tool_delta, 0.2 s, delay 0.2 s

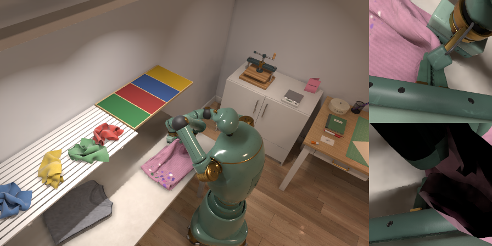R 46 1493 1230, 16 94 -30, -57 -16 -80, 4. L 84 1375 1202, -50 86 7, 27 7 96, 3. Base. Camera 2302, 5 70 71, 100 -8 0

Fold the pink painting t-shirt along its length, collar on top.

R498485495500500500524 L500500500500500500497 B500500500
